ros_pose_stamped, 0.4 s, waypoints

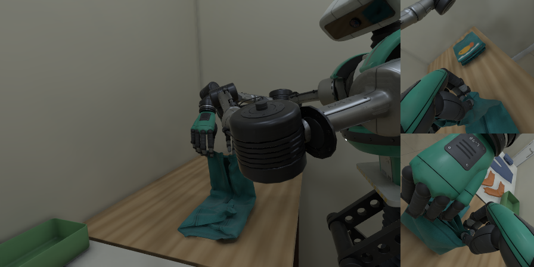R 512 -49 972, 0 -7 -100, -6 100 -7, 0, tips 16 44 122, 22 57 125, 4 54 125, -13 50 122, -28 52 109. L 404 -42 971, 0 -7 -100, 6 100 -7, 0, tips 16 -45 122, 21 -59 126, 4 -55 125, -13 -51 122, -28 -53 109. Base. Camera 258 718 1160, 35 -93 -15, -94 -34 -6
right_pose: {position: {x: 0.5124, y: -0.0494, z: 0.9715}, orientation: {x: -0.029, y: 0.999, z: -0.037, w: 0.001}}
right_gripper: {position: 0.0000}
right_thumb: {thumb_x: 0.0155, thumb_y: 0.0444, thumb_z: 0.1220}
right_index: {index_x: 0.0217, index_y: 0.0565, index_z: 0.1255}
right_middle: {middle_x: 0.0038, middle_y: 0.0544, middle_z: 0.1247}
right_ring: {ring_x: -0.0128, ring_y: 0.0500, ring_z: 0.1218}
right_little: {little_x: -0.0279, little_y: 0.0521, little_z: 0.1093}
left_pose: {position: {x: 0.4041, y: -0.0418, z: 0.9711}, orientation: {x: -0.030, y: -0.999, z: 0.034, w: 0.001}}
left_gripper: {position: 0.0000}
left_thumb: {thumb_x: 0.0156, thumb_y: -0.0446, thumb_z: 0.1220}
left_index: {index_x: 0.0207, index_y: -0.0591, index_z: 0.1256}
left_middle: {middle_x: 0.0043, middle_y: -0.0547, middle_z: 0.1245}
left_ring: {ring_x: -0.0126, ring_y: -0.0514, ring_z: 0.1220}
left_little: {little_x: -0.0280, little_y: -0.0531, little_z: 0.1094}
base: {forward: 0.0000, left: 0.0000, turn_left: 0.000}

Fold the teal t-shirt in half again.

right_pose: {position: {x: 0.5139, y: -0.0221, z: 0.9731}, orientation: {x: -0.029, y: 0.998, z: -0.050, w: 0.002}}
right_thumb: {thumb_x: 0.0177, thumb_y: 0.0575, thumb_z: 0.1167}
right_index: {index_x: 0.0204, index_y: 0.0440, index_z: 0.1205}
right_middle: {middle_x: 0.0042, middle_y: 0.0499, middle_z: 0.1227}
right_ring: {ring_x: -0.0128, ring_y: 0.0506, ring_z: 0.1218}
right_little: {little_x: -0.0278, little_y: 0.0529, little_z: 0.1093}
left_pose: {position: {x: 0.4062, y: -0.0147, z: 0.9711}, orientation: {x: -0.034, y: -0.998, z: 0.050, w: 0.001}}
left_thumb: {thumb_x: 0.0171, thumb_y: -0.0579, thumb_z: 0.1159}
left_index: {index_x: 0.0200, index_y: -0.0455, index_z: 0.1205}
left_middle: {middle_x: 0.0039, middle_y: -0.0514, middle_z: 0.1231}
left_ring: {ring_x: -0.0126, ring_y: -0.0513, ring_z: 0.1220}
left_little: {little_x: -0.0279, little_y: -0.0537, little_z: 0.1094}
